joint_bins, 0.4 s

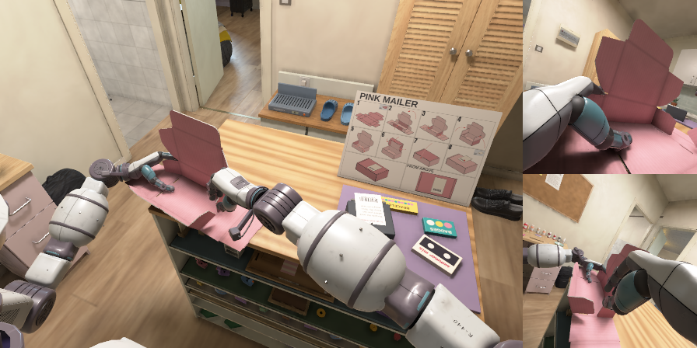R joints 95 60 -79 129 65 -24 20, 593 -9 1034, 18 48 -86, 47 73 50, 10, tips 22 43 153, 30 73 155, 6 73 155. L joints 40 24 7 91 99 -66 -16, 730 244 911, 2 -90 -43, -88 19 -44, 79, tips 42 -12 153, 30 -112 155, 6 -110 154. Torso joints 451. Base. Camera 126 -342 1649, 67 29 -68, 38 -93 -3

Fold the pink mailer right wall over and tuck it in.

81 154 153 142 87 146 190 81 128 117 128 128 140 128 128 140 129 128 128 128 128 128 128 128 180 128 128 128 128 128 128 128 128 128 128 128 128 128
